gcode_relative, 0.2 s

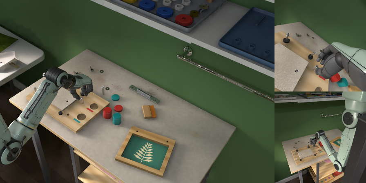R 529 160 85, 7 2 -100, 97 24 7, 22, tips 20 36 148, 31 77 149, 8 76 149, -13 49 80. Base. Camera 19 -813 1148, 48 54 -69, 77 -63 5

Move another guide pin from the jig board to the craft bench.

G91 G1 X-0.1 Y0.1 Z-4.7 A0.0 B0.0 C0.2 S19.8
M100 (thumb) 0.0 2.0 0.0
M100 (index) 0.0 -2.7 0.0
M100 (middle) 0.0 -2.7 0.0
